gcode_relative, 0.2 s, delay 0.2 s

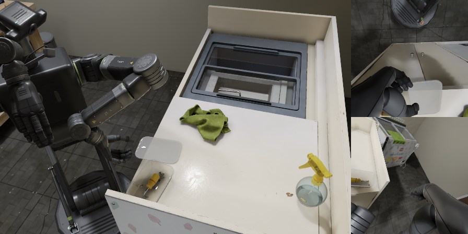R 370 2 322, 0 0 -100, 100 0 0, 96, tips 15 -12 123, 21 106 124, 4 106 125, -13 107 122, -28 104 102. L 335 229 55, 16 92 -36, -3 36 93, 37, tips 15 -21 124, 21 -73 125, 4 -73 125, -13 -74 122, -28 -76 109. Camera 1079 104 919, -65 28 -70, 45 89 -5

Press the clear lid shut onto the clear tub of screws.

T2 G91 G1 X-2.3 Y-1.9 Z-22.4 A0.2 B0.0 C-0.2 S37.1
